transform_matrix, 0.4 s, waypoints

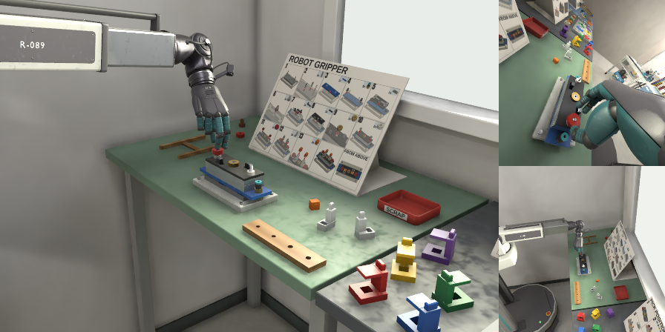R 641 -147 113, 0 0 -100, -53 -85 0, 34, tips 14 22 122, 24 72 123, 6 71 123, -8 29 73, -18 31 65. Base. Camera -277 -894 529, 75 54 -38, 58 -81 0
matrix: 0.847 -0.532 0.002 0.641 -0.532 -0.847 0.000 -0.147 0.002 -0.001 -1.000 0.113; gripper: 0.034; thumb: 0.014 0.022 0.122; index: 0.024 0.072 0.123; middle: 0.006 0.071 0.123; ring: -0.008 0.029 0.073; little: -0.018 0.031 0.065
base: 0.000 0.000 0.000

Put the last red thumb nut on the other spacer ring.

matrix: 0.844 -0.537 -0.003 0.641 -0.537 -0.844 0.000 -0.146 -0.002 0.001 -1.000 0.119; ring: -0.008 0.031 0.078; little: -0.018 0.033 0.070
